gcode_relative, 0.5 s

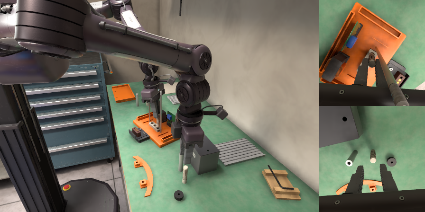R 524 -361 930, -3 1 -100, 1 -100 -1, 30. L 484 -80 919, 14 -10 -99, -61 -79 0, 13. Base. Camera 373 -787 1329, 15 87 -46, 99 -17 0

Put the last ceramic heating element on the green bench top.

T2 G91 G1 X-0.2 Y0.5 Z58.3 A0.0 B0.0 C0.0 S8.6
